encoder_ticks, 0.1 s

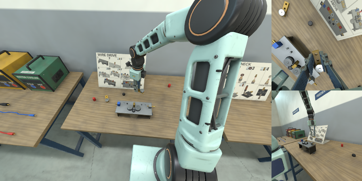R joints 2 29 31 106 -19 50 -30, 468 178 160, 1 0 -100, 92 -38 1, 22. Torso joints 380. Base. Camera -3 142 692, 64 6 -76, 10 -100 0
2076,2374,2402,3251,1832,2621,1709,22,380,0,0,2048

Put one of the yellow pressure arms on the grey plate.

2052,2348,2450,3302,1830,2609,1658,0,380,0,0,2048
